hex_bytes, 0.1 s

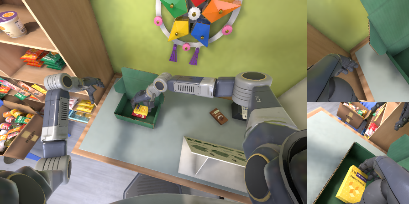R -59 645 368, 6 99 -11, -96 8 26, 70, tips 15 8 125, 21 93 126, 4 93 125, -12 87 121, -28 89 109. L -298 584 427, 0 100 -1, -25 -1 -97, 94, tips 15 8 124, 21 -101 125, 4 -101 125, -12 -101 122, -27 -101 104. Base. Head -6 57. Camera 1608, 0 84 54, 100 0 0

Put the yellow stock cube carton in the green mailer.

7A88648827BE7B48276C780080080080080080080080080080080080080080080080080080080080080005C800800800800800800800800800800800800800800800800800800800800
